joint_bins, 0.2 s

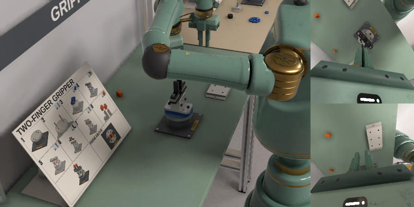R joints 106 57 -108 114 -117 96 -64, 422 -269 1045, -1 0 -100, -100 -1 1, 16. L joints 102 22 -87 101 131 -101 -35, 430 21 1133, 0 -18 -98, -56 81 -15, 4. Torso joints 392. Base. Camera -87 1283 1923, 35 -74 -58, -92 -39 -6

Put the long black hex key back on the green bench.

128 128 128 128 128 128 128 36 127 152 124 142 121 150 172 0 128 128 128 128
